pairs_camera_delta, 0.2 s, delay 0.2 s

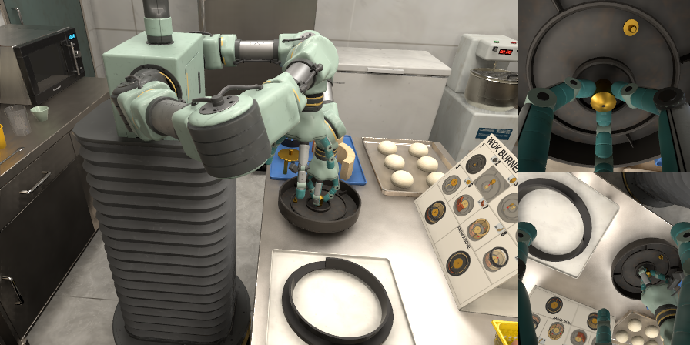R 90 -4 782, -4 85 53, 8 -53 85, 142, tips 0 -82 147, 71 41 147, -71 41 147. L 184 79 1092, -3 85 53, -63 -43 64, 21, tips 0 18 145, 16 -9 145, -17 -9 145. Base. Camera 688, 3 -85 -53

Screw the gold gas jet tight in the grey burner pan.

R: position x=+0 y=+0 z=+0 | L: position x=+0 y=+0 z=+1 rotation rx=+0.9 ry=-34.4 rz=-21.3 grip=+7 thumb thumb_x=+0 thumb_y=+3 thumb_z=+0 index index_x=+3 index_y=-1 index_z=+0 middle middle_x=-3 middle_y=-1 middle_z=+0 | base forward=+0 left=+0 turn_left=+0.0
